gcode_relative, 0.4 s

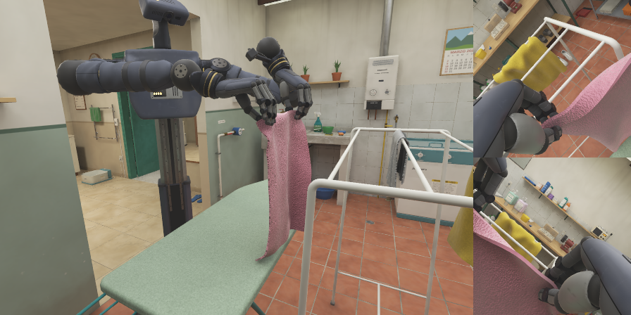R 633 223 1275, 27 47 -84, 42 73 54, 0, tips 16 36 126, 22 53 126, 4 49 127, -13 47 122, -27 49 110. L 507 352 1275, -1 -1 -100, -87 -50 1, 3, tips 15 -45 123, 21 -64 125, 4 -62 126, -13 -58 121, -28 -59 110. Camera 1171 -5 1323, -94 26 -23, 27 96 -3

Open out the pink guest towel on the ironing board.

T1 G91 G1 X14.1 Y9.3 Z18.0 A1.3 B-0.7 C0.0 S0.0
T2 G91 G1 X12.9 Y8.9 Z19.1 A2.3 B-3.7 C0.4 S0.1
